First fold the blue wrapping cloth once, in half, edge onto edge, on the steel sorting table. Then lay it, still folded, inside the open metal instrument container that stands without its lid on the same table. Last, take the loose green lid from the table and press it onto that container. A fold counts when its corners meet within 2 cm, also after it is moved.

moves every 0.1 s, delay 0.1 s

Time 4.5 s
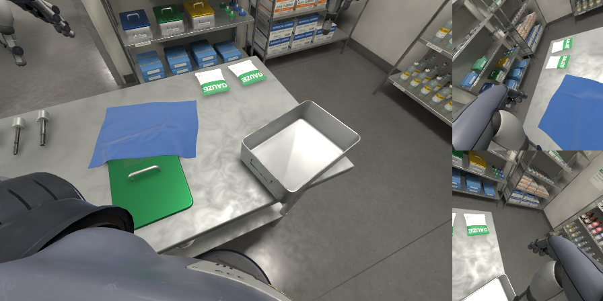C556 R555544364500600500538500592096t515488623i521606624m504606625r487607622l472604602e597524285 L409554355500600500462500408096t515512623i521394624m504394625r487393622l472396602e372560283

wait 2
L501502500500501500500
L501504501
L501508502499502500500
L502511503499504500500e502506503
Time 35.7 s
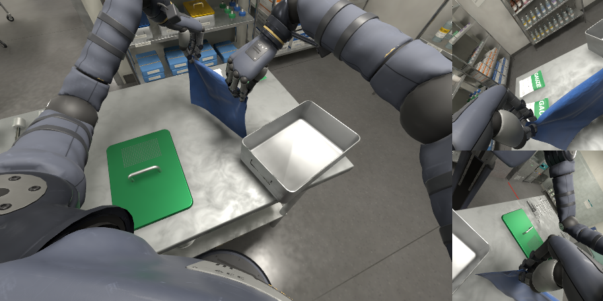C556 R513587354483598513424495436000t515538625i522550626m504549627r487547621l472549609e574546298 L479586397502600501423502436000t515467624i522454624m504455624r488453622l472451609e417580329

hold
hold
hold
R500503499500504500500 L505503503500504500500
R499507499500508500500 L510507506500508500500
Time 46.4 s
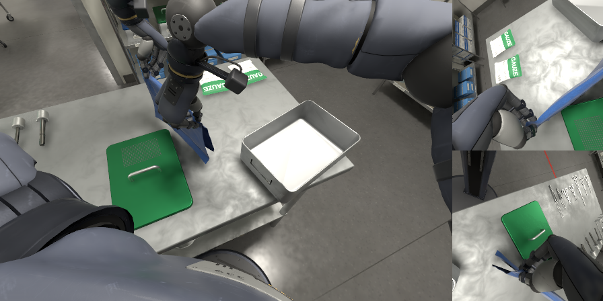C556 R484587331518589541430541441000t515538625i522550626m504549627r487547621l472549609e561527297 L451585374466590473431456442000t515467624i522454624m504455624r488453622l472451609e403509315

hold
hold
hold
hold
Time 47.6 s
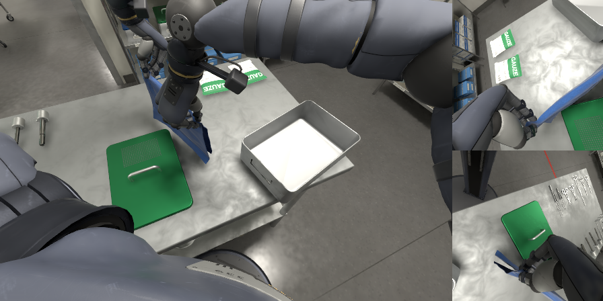C556 R484587331518589541430541441000t515538625i522550626m504549627r487547621l472549609e561527297 L451585374466590473431456442000t515467624i522454624m504455624r488453622l472451609e403509315

hold
hold
hold
hold
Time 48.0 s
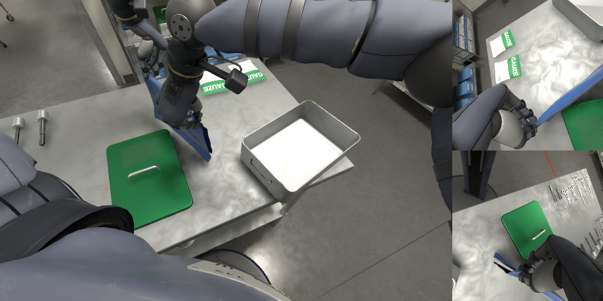C556 R484587331518589541430541441000t515538625i522550626m504549627r487547621l472549609e561527297 L451585374466590473431456442000t515467624i522454624m504455624r488453622l472451609e403509315

hold
hold
hold
hold
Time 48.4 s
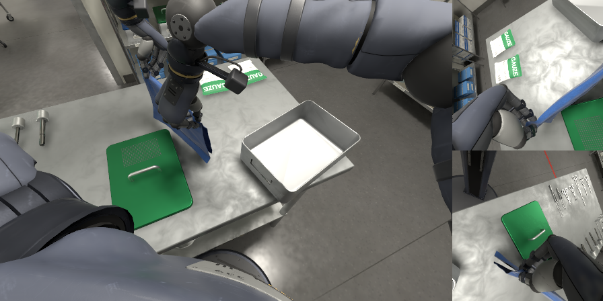C556 R484587331518589541430541441000t515538625i522550626m504549627r487547621l472549609e561527297 L451585374466590473431456442000t515467624i522454624m504455624r488453622l472451609e403509315

hold
hold
hold
hold
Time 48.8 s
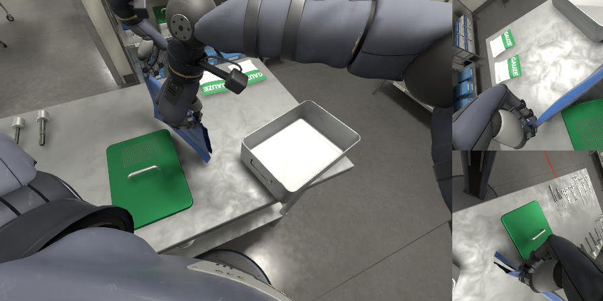C556 R484587331518589541430541441000t515538625i522550626m504549627r487547621l472549609e561527297 L451585374466590473431456442000t515467624i522454624m504455624r488453622l472451609e403509315

R528496522 L527499522
R556494544 L555500544
R572502556499500500500 L572507555
R563514548 L565516548e562523540
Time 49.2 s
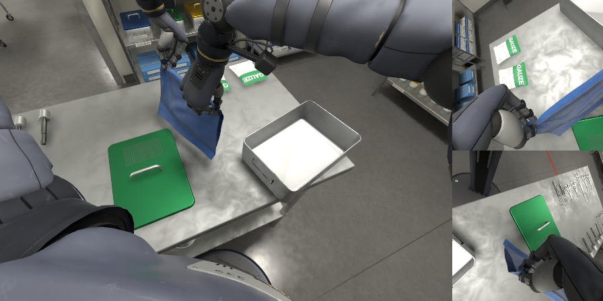C556 R499585343518589541430541441000t515538625i522550626m504549627r487547621l472549609e569529297 L466585386466590473431456442000t515467624i522454624m504455624r488453622l472451609e416509324

R511524508e506521503 L513525509e507518513
R458532468e489524506 L458533469e454507485
R448547461e486539507 L449548462e456509485
R470561477e492555504 L472562477e487518502
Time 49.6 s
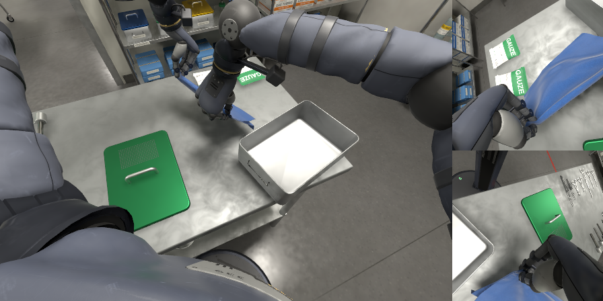C556 R498598342518590540431540440000t515538625i522550626m504549627r487547621l472549609e570538296 L465598386465590473432456442000t515467624i522454624m504455624r488453622l472451609e419515328

R490545491e495543501 L492546491e498513505
R496518494e494518500 L497518493
R488504487e491503501 L488503487
R476505478 L477504480
